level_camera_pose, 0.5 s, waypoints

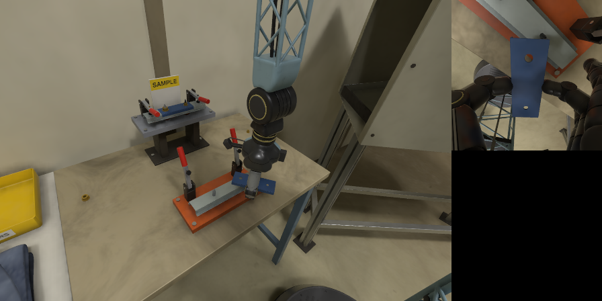R 112 474 446, 0 100 6, 29 -5 96, 40, tips 0 -32 158, 30 94 176, 0 31 160, -30 97 176. Base. Camera 583, 3 62 79, 100 -5 0
R528619362500600506529495596040t500500500i500500500m500500500r500500500 B500500500

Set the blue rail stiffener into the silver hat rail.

R511618361498600503462497593026t500506498i500500501m500491497
